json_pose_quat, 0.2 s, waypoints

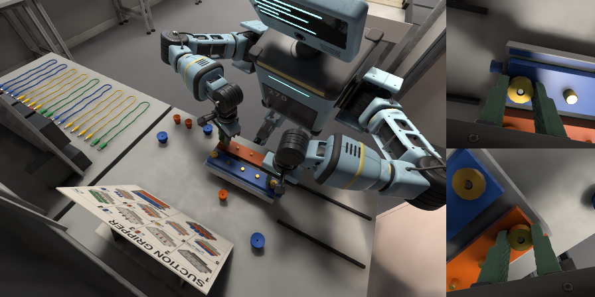R 432 -76 110, 1 -1 -100, -25 -97 1, 25. L 457 164 109, 0 0 -100, 17 -98 0, 28. Base. Camera 807 221 729, -45 -36 -82, -66 75 3
{"right": {"position": [0.432, -0.076, 0.110], "rotation": [0.005, 0.992, -0.124, 0.005], "gripper": 0.025}, "left": {"position": [0.457, 0.164, 0.109], "rotation": [0.001, -0.996, -0.087, 0.001], "gripper": 0.028}, "base": [0.000, 0.000, 0.000]}

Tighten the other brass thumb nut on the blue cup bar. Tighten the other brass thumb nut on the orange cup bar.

{"right": {"position": [0.432, -0.076, 0.109], "rotation": [0.002, 0.932, -0.363, 0.008], "gripper": 0.016}, "left": {"position": [0.456, 0.165, 0.109], "rotation": [0.001, -0.987, 0.164, 0.001], "gripper": 0.017}}
